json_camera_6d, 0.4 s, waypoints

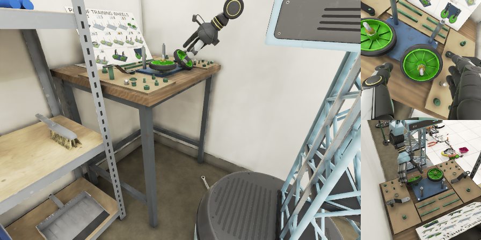R 40 -338 880, -66 49 58, 17 -65 74, 144, tips 0 -84 178, 30 85 179, 0 84 179, -30 83 179. Base. Camera 1012, 3 -87 -49
{"arm": {"position": [0.040, -0.338, 0.880], "rotation": [-0.735, -0.583, -0.345, 0.168, -0.650, 0.741], "gripper": 0.144, "thumb": [0.000, -0.084, 0.178], "index": [0.030, 0.085, 0.179], "middle": [0.000, 0.084, 0.179], "ring": [-0.030, 0.083, 0.179]}, "base": [0.000, 0.000, 0.000]}

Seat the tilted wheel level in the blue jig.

{"arm": {"position": [0.033, -0.331, 0.889], "rotation": [-0.735, -0.583, -0.345, 0.168, -0.650, 0.741], "gripper": 0.149, "thumb": [0.000, -0.086, 0.176], "index": [0.030, 0.085, 0.178], "middle": [0.000, 0.085, 0.178], "ring": [-0.030, 0.083, 0.178]}, "base": [0.000, 0.000, 0.001]}
